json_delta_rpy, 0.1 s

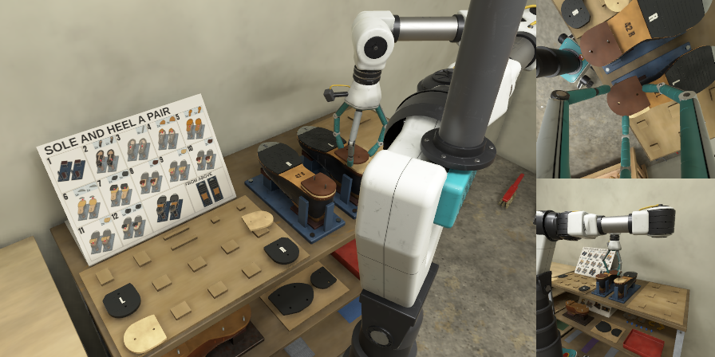R 242 -366 182, 2 0 -100, 20 -98 0, 69, tips 0 -39 199, 36 21 199, -37 21 199. Base. Camera -67 510 823, 42 -66 -62, -84 -54 0

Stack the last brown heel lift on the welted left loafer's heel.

{"arm": {"position": {"x": -3.7, "y": -6.8, "z": -4.5}, "grip": 0.31}}
